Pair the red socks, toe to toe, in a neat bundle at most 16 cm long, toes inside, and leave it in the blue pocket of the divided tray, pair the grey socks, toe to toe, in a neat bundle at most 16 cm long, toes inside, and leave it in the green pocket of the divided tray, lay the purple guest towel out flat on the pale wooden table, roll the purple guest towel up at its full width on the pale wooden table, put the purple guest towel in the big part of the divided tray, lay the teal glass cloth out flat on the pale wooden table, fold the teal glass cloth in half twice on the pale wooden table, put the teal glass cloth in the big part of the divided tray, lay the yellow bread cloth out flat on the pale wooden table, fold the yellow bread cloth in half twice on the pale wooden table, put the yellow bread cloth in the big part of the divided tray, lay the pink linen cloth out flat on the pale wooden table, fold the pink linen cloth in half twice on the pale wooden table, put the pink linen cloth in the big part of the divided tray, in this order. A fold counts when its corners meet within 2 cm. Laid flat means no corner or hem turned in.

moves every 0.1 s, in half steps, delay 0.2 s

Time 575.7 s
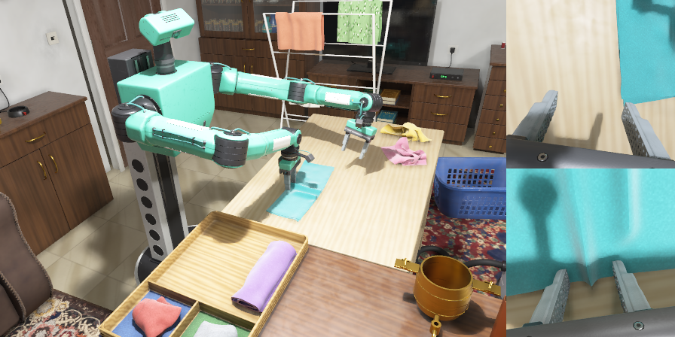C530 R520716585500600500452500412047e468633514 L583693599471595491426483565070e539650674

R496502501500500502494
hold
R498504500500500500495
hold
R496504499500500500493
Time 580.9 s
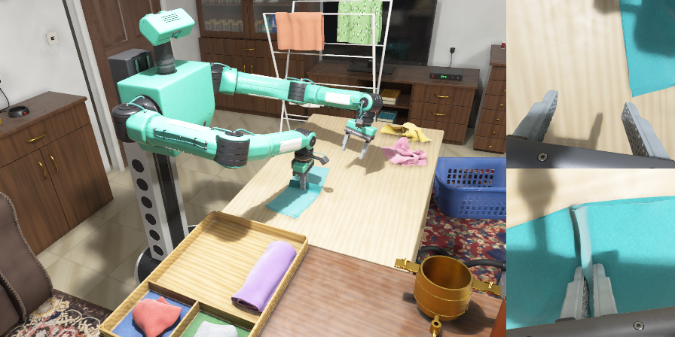C530 R532716578500600500452500412006e469634515 L583693599471595491426483565070e539650674

R498498498500500500495
hold
hold
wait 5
R496492501
R496484501
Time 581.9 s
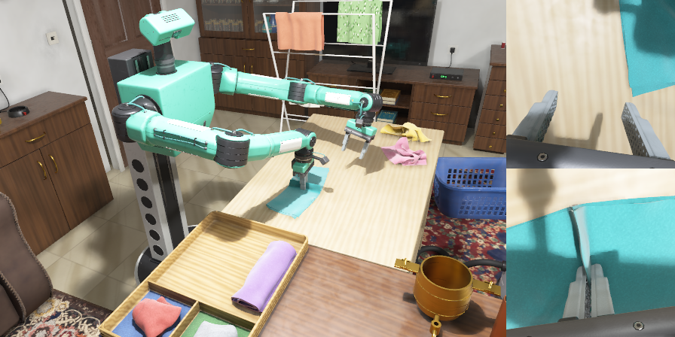C530 R532716578500600500452500412003e469634515 L583693599471595491426483565070e539650674

R496476501
R496472501
R498472498
R497472497
R497472497
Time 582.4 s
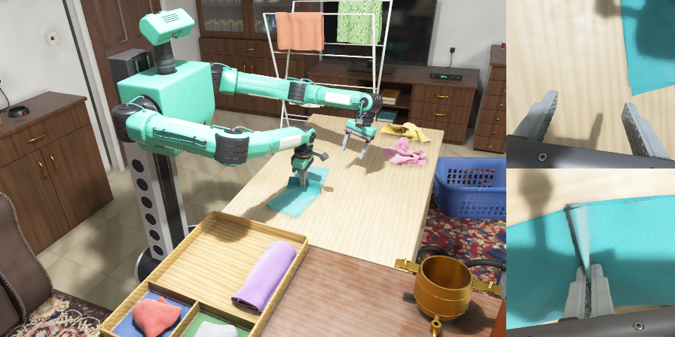C530 R532710578500600500452500412003e468631515 L583693599471595491426483565070e539650674

R498472498
R498476498
R498482500
R498490500
hold
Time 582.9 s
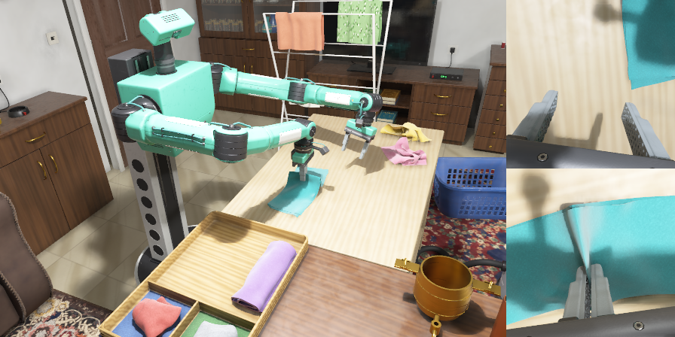C530 R532705578500600500452500412003e468628514 L583693599471595491426483565070e539650674

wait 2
R498508500
R498520500
R498532498
R500536498500500498500
R499532496
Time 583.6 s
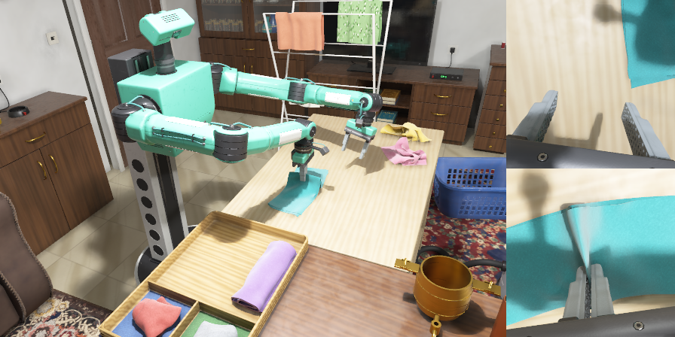C530 R532707578500600500452500412003e468630514 L583693599471595491426483565070e539650674

R498524498
R498514498
R496508501
hold
hold
